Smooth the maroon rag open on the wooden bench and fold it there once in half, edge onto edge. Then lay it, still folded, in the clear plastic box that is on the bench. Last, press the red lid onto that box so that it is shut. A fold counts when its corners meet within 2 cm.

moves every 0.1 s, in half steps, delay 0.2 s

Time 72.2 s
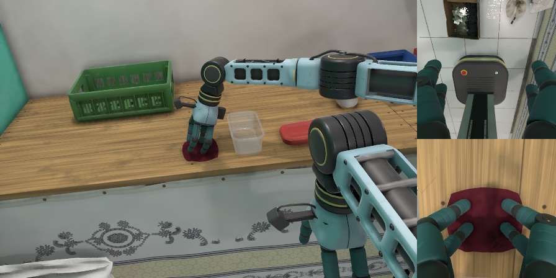C532 R481641473467594496489501599030t519476630i519522630m481524630r481478630e568585442 L535616341500600500494500600112t519566631i519434631m481434631r481566631e556572268

R501498504t500515496i500480492m500479492r500520492
R503496505t500488505i500519508m500516507r500484507
Rm500517507
Rt500489504
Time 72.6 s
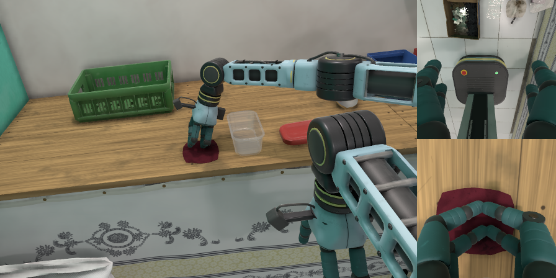C532 R480641474467594495489501599000t519489627i519504624m481507626r481493626e566584440 L535616341500600500494500600112t519566631i519434631m481434631r481566631e556572268

Rm500512504r500490503
Ri500503501m500510503r500493502
Rm500510502r500493502
Rm500510502
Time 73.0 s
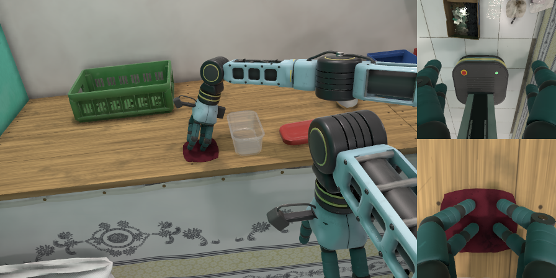C532 R480641474466594495489501599027t519478631i519522631m481517630r481480630e565584439 L535616341500600500494500600112t519566631i519434631m481434631r481566631e556572268

Rm500510502
Rr500495501
Rm500508502
R503500497500500502500
R503492497501500504500r500496501
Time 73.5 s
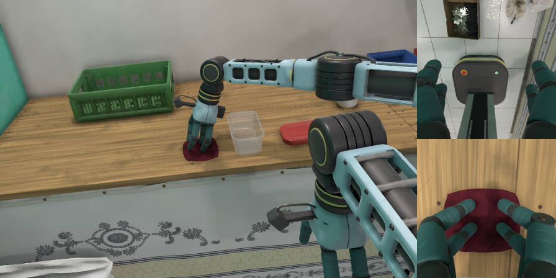C532 R480641474467594495489501599028t519478631i519522631m481522630r481477631e565584439 L535616341500600500494500600112t519566631i519434631m481434631r481566631e556572268

R503486497t500496500i500504500m500511502r500493501
R503486497501500504500m500510501
R503486497t500493500i500507500m500508500r500496500
R504488493m500500499r500499499
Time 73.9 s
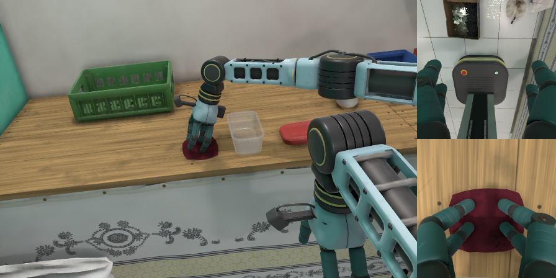C532 R480640475465594496489500599033t519475631i519524631m481531632r481472632e568584442 L535616341500600500494500600112t519566631i519434631m481434631r481566631e556572268

Rt500494500i500507500m500501499r500497499
R504494493m500500499
R504496491t500494500i500507500m500504500r500494500
R506496490500498500500m500503500
